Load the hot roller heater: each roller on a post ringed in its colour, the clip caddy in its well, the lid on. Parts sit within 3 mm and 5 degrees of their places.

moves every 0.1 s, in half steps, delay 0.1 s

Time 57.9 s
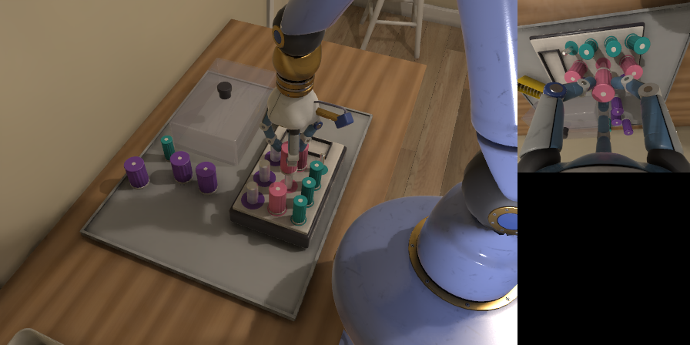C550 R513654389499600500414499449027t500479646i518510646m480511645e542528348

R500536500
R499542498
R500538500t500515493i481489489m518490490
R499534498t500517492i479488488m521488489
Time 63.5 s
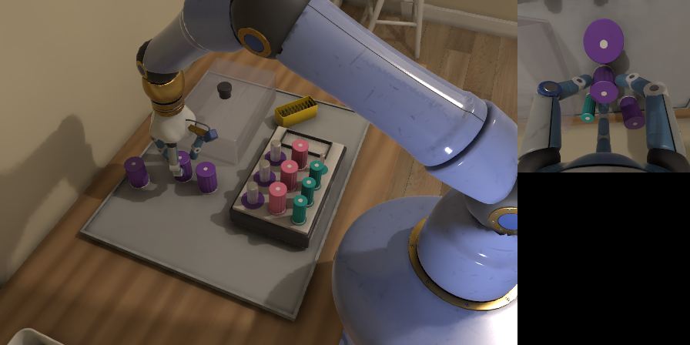C550 R457679406499600500414499449040t500473646i524514647m475514646e505567361

R500484500t500503499i495497498m504498499
R500472500t500511495i485491493m515492493
R501458502t500519491i476485486m524486486
R503454501t500520490i474485485m526486485
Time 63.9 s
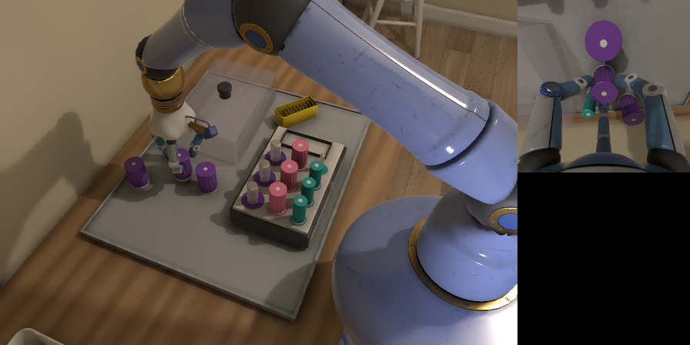C550 R457674406499600500414499449036t500475646i522513646m476514646e507564361

R501470502m525486486
Rt500519491
R500498500
R500498500
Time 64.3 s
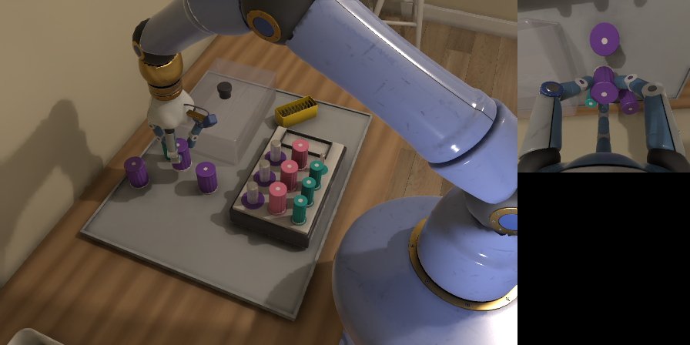C550 R457669406499600500414499449035t500476645i521513646m477513645e508561360

hold
hold
R502488499
R506474499
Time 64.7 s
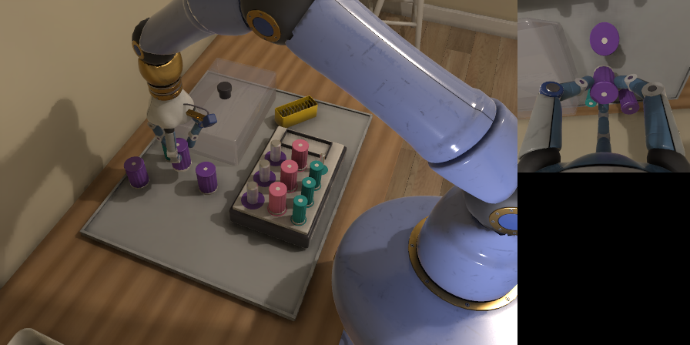C550 R457669406499600500414499449035t500476645i521513646m477513645e508561360

R521460500
R541452500500502500500e525456484
R563450502500504500500
R581456501500506500500
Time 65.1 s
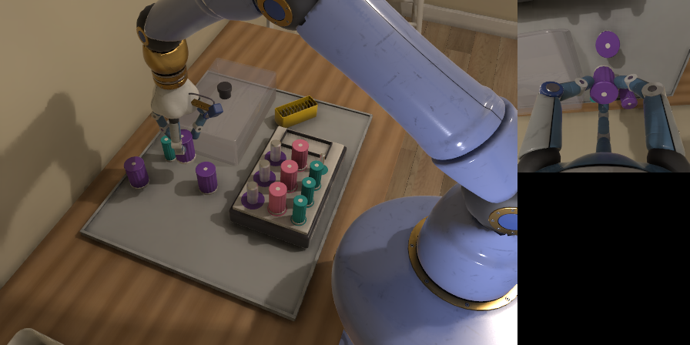C550 R464660406499600500413499450035t500476645i521513646m477513645e514551357

R591464504499508498500
R595470507499508498500
R599476505499508498500
R600480504499508498500
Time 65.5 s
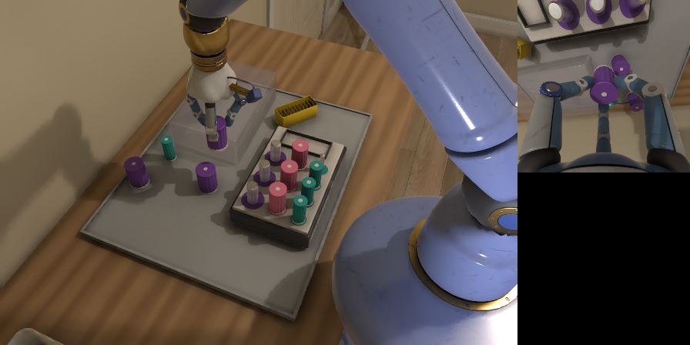C550 R483653407498600500411499455035t500476645i521513646m477513645e526540356

R599484505499508498500
R594488505499508498500
R571498504499506498500
R547506502499504498500
